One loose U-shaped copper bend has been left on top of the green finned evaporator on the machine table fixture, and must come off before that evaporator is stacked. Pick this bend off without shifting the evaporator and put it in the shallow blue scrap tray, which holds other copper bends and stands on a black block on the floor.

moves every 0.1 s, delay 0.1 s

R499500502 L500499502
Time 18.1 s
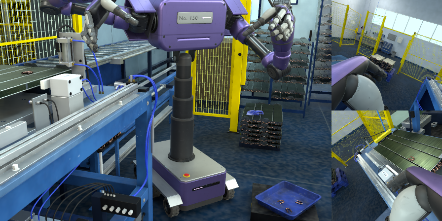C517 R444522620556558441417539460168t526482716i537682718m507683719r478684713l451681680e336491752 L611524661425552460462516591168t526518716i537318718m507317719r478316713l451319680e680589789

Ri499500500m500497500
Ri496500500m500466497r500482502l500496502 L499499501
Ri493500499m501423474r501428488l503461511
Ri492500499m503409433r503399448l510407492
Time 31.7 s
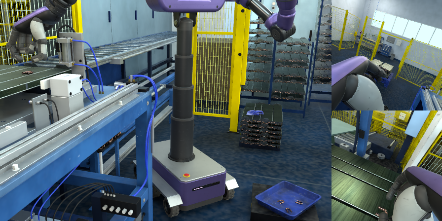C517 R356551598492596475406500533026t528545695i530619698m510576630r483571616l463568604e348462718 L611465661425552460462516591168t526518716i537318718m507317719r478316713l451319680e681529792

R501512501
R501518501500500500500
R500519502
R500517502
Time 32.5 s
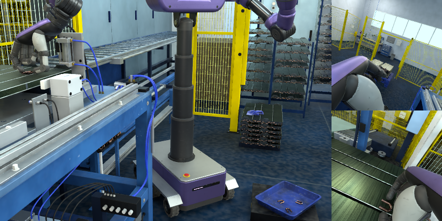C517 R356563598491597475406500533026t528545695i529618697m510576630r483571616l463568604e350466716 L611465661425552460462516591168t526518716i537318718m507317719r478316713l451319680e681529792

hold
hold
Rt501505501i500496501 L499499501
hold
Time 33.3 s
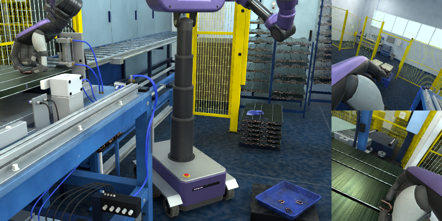C517 R356563598491597475406500533018t530551696i529615697m510576630r483571616l463568604e350466716 L611465661425552460462516591168t526518716i537318718m507317719r478316713l451319680e681529793

Ri500496501
Ri500496501
Rt499498500i499500500
Rt500500499i500498499m500500499r500500498l500500499
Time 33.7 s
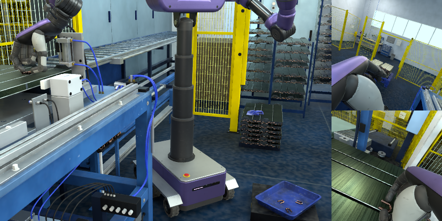C517 R356563598491597475406500533013t530554696i530611698m511576630r483571616l463568604e350466716 L611465661425552460462516591168t526518716i537318718m507317719r478316713l451319680e681529792

Rt500503498i500496498m500500495r500500495l501501495
Rt501505498i501494498m500499494r500500495
Rt500504499m500500494r500500495l502501496
R499502501500500500500t500505499m500500494r500500495l501501496
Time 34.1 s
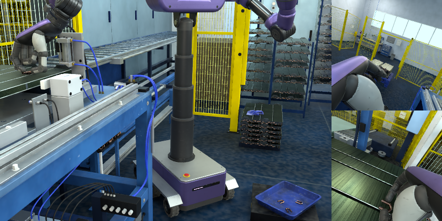C517 R356564598491597475406500533012t530554694i530609696m511575624r483571611l463569600e350466716 L611465661425552460462516591168t526518716i537318718m507317719r478316713l451319680e681529792

Rm501500495r500501495l501501496
Rm501500495r499501495l500501496
Rm500500495r499501495l500501496
R499502501m500500495r499501495l500501496
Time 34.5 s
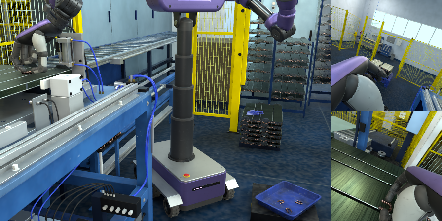C517 R356564598491597476406500533012t530555694i530609696m512576617r483571604l463571594e350466715 L611465661425552460462516591168t526518716i537318718m507317719r478316713l451319680e681529792

Rm500501495r500501495l500501496
R500502501500500501500
R500502501501500503500i500495499m500502498r500502498l500502498
R500503500501500503500
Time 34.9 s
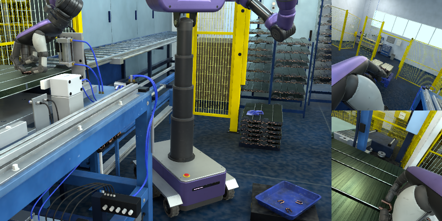C517 R357564598490597476406499533012t530555694i530610696m511577611r483572599l462572590e350467715 L611465661425552460462516591168t526518716i537318718m507317719r478316713l451319680e681529792

Rm500502499r499503499
R499503501
hold
hold
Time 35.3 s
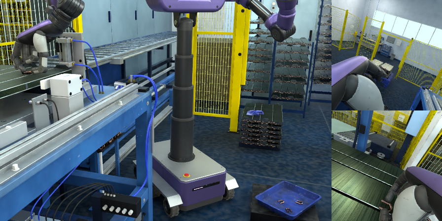C517 R357563598488597477406497533013t529555694i530610697m511579610r482575598l461574589e351468714 L611465661425552460462516591168t526518716i537318718m507317719r478316713l451319680e681529792

R499500501
R499497501
R499494501
R499491502t501503500i501496499r500501499
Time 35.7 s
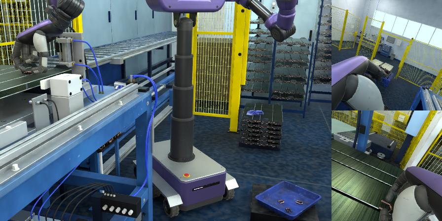C517 R357563597488597477406497533013t529555695i530609697m511579610r482575598l461574589e351468714 L611465661425552460462516591168t526518716i537318718m507317719r478316713l451319680e681529792

R499489502t500502500i500498500m500499501r500500501l501499501
R498489502500500499500m500499503r500499502l501498502
R498487501m500499504r500499503l501498503
R498485501499500498500i500498499
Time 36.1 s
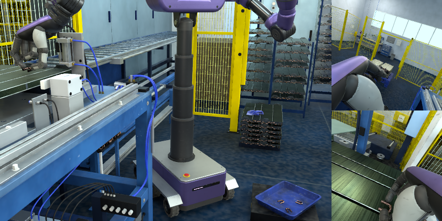C517 R357559598489597477406497533013t529555695i530609697m511578612r483574600l462572590e350467715 L611465661425552460462516591168t526518716i537318718m507317719r478316713l451319680e681529792

R498483502499500498500
R499484502499500498500t501503499m500500501r500500501l501500501
R499491501i500498500
R498497501m500500501l501500501
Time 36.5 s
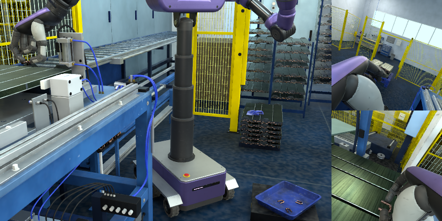C517 R357552598491596475406500533012t529555695i530609697m511578614r483574602l462572592e349463717 L611465661425552460462516591168t526518716i537318718m507317719r478316713l451319680e681529792

Rt500504499i500497499
Rt500503499i500498499
hold
hold
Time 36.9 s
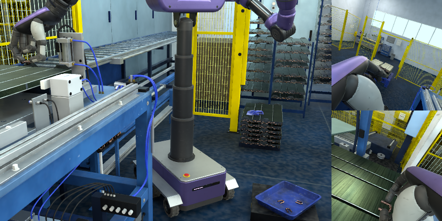C517 R356552597491597476406500533012t529555695i530609697m511578615r483574602l462572593e349463717 L611465661425552460462516591168t526518716i537318718m507317719r478316713l451319680e681529792

hold
R499500502
hold
hold
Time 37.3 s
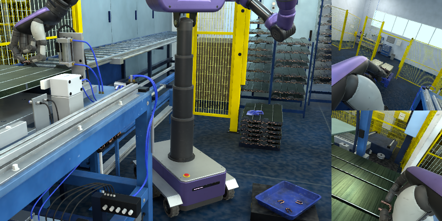C517 R356552598491597476406500533012t529555695i530609697m511578615r483574602l462572593e349463717 L611465661425553460462516591168t526518716i537318718m507317719r478316713l451319680e681529792

hold
R499509501
R499519501500500501500
R500522501t501504499i500497499
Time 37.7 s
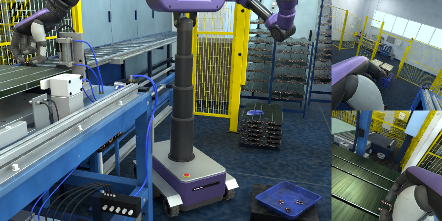C517 R356555598491597476406500533012t529555695i530609697m511578615r483574602l462572593e349463717 L611465661425552460462516591168t526518716i537318718m507317719r478316713l451319680e681529792

R500518501m500500498r499500498l501500499
R499512502t501505499i501496499m500500497r499501497l500501498
R499508503i501495498m500501496r500501496l500501497
R499505502t501506498r500501497l500501498
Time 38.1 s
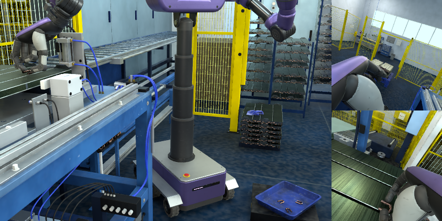C517 R357562597490597476406499533012t529555696i530608697m511578613r482574600l462572591e350466715 L611465661425552460462516591168t526518716i537318718m507317719r478316713l451319680e681529792

R499505502m500501498r500501498
hold
Ri501494498
Ri501493498
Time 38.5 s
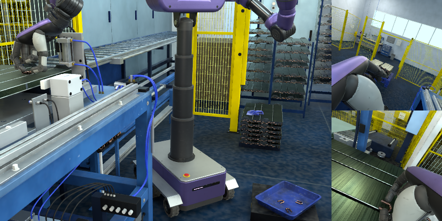C517 R357563598490596475406499533012t530555695i530609697m511579610r482575598l461573589e350466715 L611465661425552460462516591168t526518716i537318718m507317719r478316713l451319680e681529793

hold
hold
R499499502
R499496502
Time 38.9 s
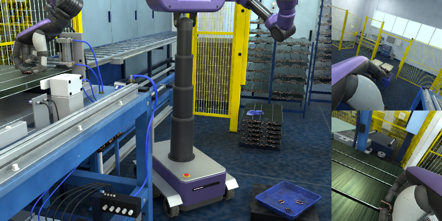C517 R357563598490596475406499533013t530555695i530609698m511579610r482575598l461573589e350466715 L611465661425552460462516591168t526518716i537318718m507317719r478316713l451319680e681529793

R499492501
R499489501t500504499i500496499l501500499
R499486502t500503499i500498499m500499501l501500500
R499484502m500499503r500499502l501499502
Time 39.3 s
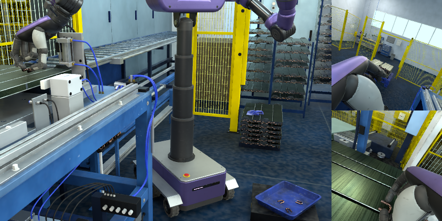C517 R357559598490596476406499533013t530555696i530608697m511579610r483575598l461573589e350466716 L611465661425552460462516591168t526518716i537318718m507317719r478316713l451319680e681529792

R498481501500500499500m500499504r500499503l501499503
R498482501r500499503l501499503
R499488501
Rm500500501
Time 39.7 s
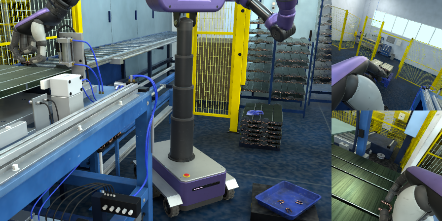C517 R356553598491597476406500533012t529555696i530608697m511578614r483574601l462572592e349463717 L611465661425552460462516591168t526518716i537318718m507317719r478316713l451319680e681529792

Rm500500499r499500499l501500500
Rm500499500
Rm500500501r499500500
Rr500500501l501500501
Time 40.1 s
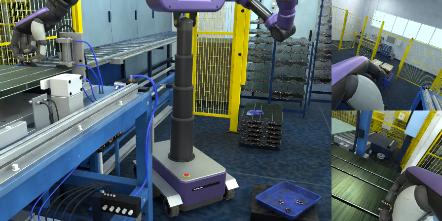C517 R357552598491597476406500533012t529555696i530608697m511577614r482574602l462572592e349463717 L611465661425552460462516591168t526518716i537318718m507317719r478316713l451319680e681529792

R503497500499499499500m500500501
R511493498497498499500
R521487495496496498500
R530482492494495497500
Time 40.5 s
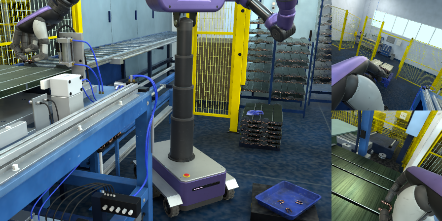C517 R360550596493596473405502531012t529555696i530608697m511577615r482574603l462571593e349463717 L611465661425553460462516591168t526518716i537318718m507317719r478316713l451319680e681529792

R540477490493494496500r500500499
R550473488492491493500t501504498i501497499m500500498r500501498l501501498
R554470488492490490500t501505498i501496499m500501496r500501497l500501497
R555469490494489489500t501506498m500501496r500501497
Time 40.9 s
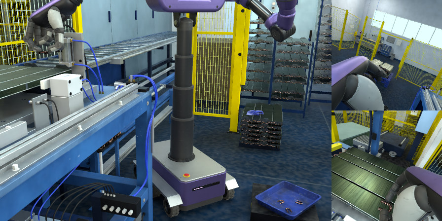C517 R381539590503593462403511520012t530555696i530608697m511577614r482574601l462572592e349462717 L611465661425553460462516591168t526518716i537318718m507317719r478316713l451319680e681529792

R557469491495488487500i500495498r500501497l500501498
R557471492497488486500m500500498
R558472493499487486500t501507498i501494498
R559472495500486486500
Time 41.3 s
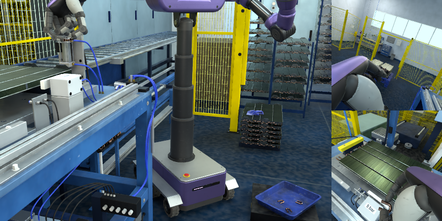C517 R408526585525588459404529502012t529555696i530608697m511578610r483575598l461573589e350462715 L611465661425552460462516591168t526518716i537318718m507317719r478316713l451319680e681529792

R559474497501486486500m500501500
R560475498503485487500
R561477499504485487500e534524464
R563480501505485488500e539522461
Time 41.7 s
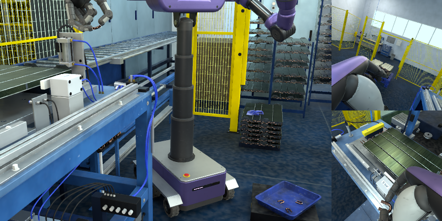C517 R436514584548583471412546485012t530555696i530608697m511579610r483575598l461573589e356468707 L611465661425552460462516591168t526518716i537318718m507317719r478316713l451319680e681529793

R565482502506484489500
R566484504507484491500
R566488505507484492500
R567493507507484493500
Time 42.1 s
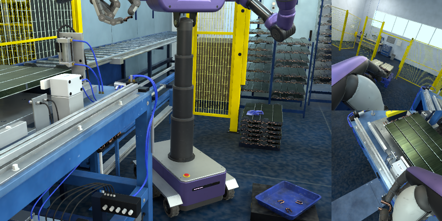C517 R466507586564577494425560472012t530555696i530608697m511579610r483575598l461573589e371474693 L611465661425552460462516591168t526518716i537318718m507317719r478316713l451319680e681529793

R568499509507483494500
R569504510507483495500
R569509512506484496500e559503469
R567514514505484496500e550490474
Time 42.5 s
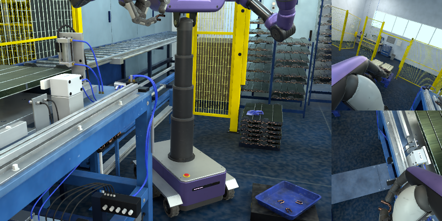C517 R497507591567571522438569463012t530555696i530608697m511579610r483575598l461573589e393479678 L611465661425552460462516591168t526518716i537318718m507317719r478316713l451319680e681529793

R564518516504485497500e550494478
R561521518503486497500
R561526520502486497500
R560530522501486497500
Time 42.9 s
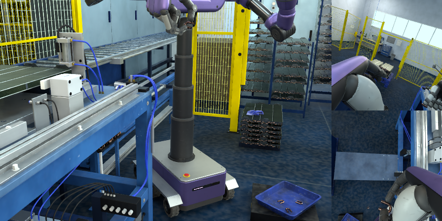C517 R522514598562566542450575456012t530555696i530608697m511579610r483575598l461573589e412477669 L611465661425552460462516591168t526518716i537318718m507317719r478316713l451319680e681529793

R558532524500487497500
R555533526499488497500
R554534529498489496500
R553535530498489496500
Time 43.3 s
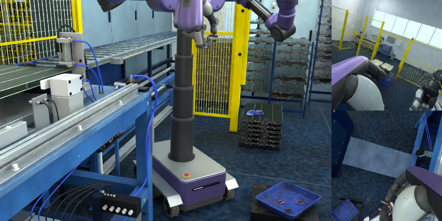C517 R551529610551562559465578448012t530555696i530608697m511579610r483575598l461573589e431483665 L611465661425553460462516591168t526518716i537318718m507317719r478316713l451319680e681529793

R552536532498490495500
R551536533497490495500
R550536535496490495500
R549534536496491494500e539527508
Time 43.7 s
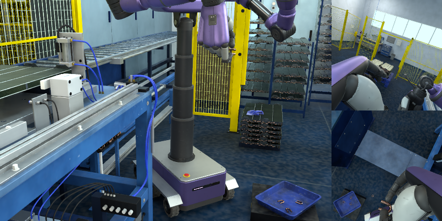C517 R574545624542561568481579441012t530555696i530608697m511579610r483575598l461573589e446491665 L611465661425553460462516591168t526518716i537318718m507317719r478316713l451319680e681529792

R548535537497492493500
R548535538497492493500
R548534539496492493500
R547533540496492493500
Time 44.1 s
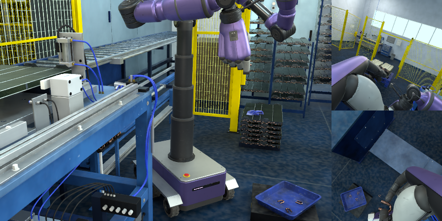C517 R596560640535560572498578437012t530555696i530608697m511579610r483575598l461573589e459501669 L611465661425553460462516591168t526518716i537318718m507317719r478316713l451319680e681529792

R546533541496492492500
R546532541495493492500
R546533542495494492500
R546532543495494491500e534526521
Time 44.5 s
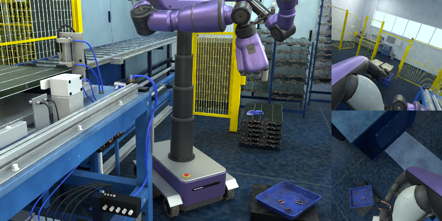C517 R617575658529560575516574435012t530555696i530608697m511579610r483575598l461573589e472510674 L611465661425553460462516591168t526518716i537318718m507317719r478316713l451319680e681529792

R545531544495494490500e534527523
R545531544495494490500e533524524
R544530544494495491500e534521524
R544530545494496491500
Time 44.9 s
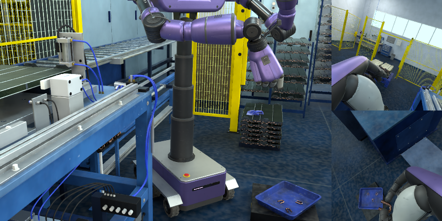C517 R638588676526560576535568435012t530555696i530608697m511579610r483575598l461573589e486520682 L611465661425553460462516591168t526518716i537318718m507317719r478316713l451319680e681529792

R544529546494496490500
R544529546493496489500
R543528547493496489500
R543527547493497490500
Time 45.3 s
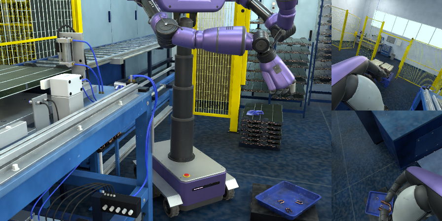C517 R659601696524561575552557437012t530555696i530608697m511579610r483575598l461573589e500527693 L611465661425553460462516591168t526518716i537318718m507317719r478316713l451319680e681529792

R543527548492497490500e535505527
R543526549492497489500e536493519
R542525547491498489500e538486518
R540524545490499489500e539495527
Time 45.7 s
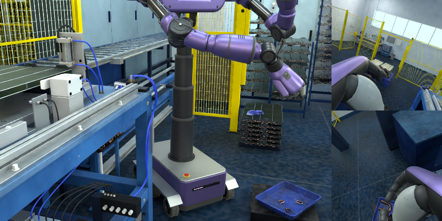C517 R679614718524563574567544440012t530555696i530608697m511579610r483575598l461573589e515528703 L611465661425553460462516591168t526518716i537318718m507317719r478316713l451319680e681529792

R537520542491499490500
R531518538492500492500
R524514530492501494500
R516510522493502495500
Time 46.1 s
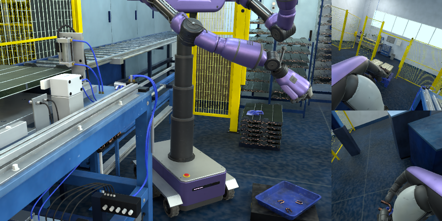C517 R695622735527566570576530442012t530555696i530608697m511579610r483575598l461573589e531528717 L611465661425553460462516591168t526518716i537318718m507317719r478316713l451319680e681529792

R509506513495502496500
R501503506
hold
Rt500506498
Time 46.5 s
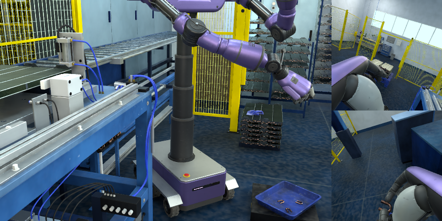C517 R700625740529569566577524441012t530555696i530608697m511579610r483575598l461573589e535528723 L611465661425553460462516591168t526518716i537318718m507317719r478316713l451319680e681529792

hold
Rt500504498i500496499r499501499
R498497501t501503499i500498500m500499501r499500501l501499501
R498497500m500499503r500499502l502499502
